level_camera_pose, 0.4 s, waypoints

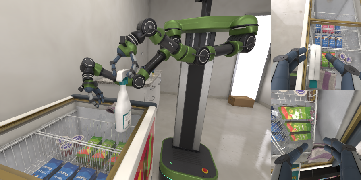R -215 272 712, 37 93 6, 14 -12 98, 40, tips 0 -29 146, 12 28 147, -12 28 146. L -55 69 533, -16 87 -47, -95 0 32, 50, tips 0 34 145, 12 -32 147, -12 -33 147. Camera 1163, 0 25 97, 100 -1 0
R446568428537593506514488598040t500500500i500500500m500500500 L486517383484587453405500532050t500500500i500500500m500500500

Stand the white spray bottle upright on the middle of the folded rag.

Rm500499500 L486517383484587453405500532041t500495500i500505500m500505500
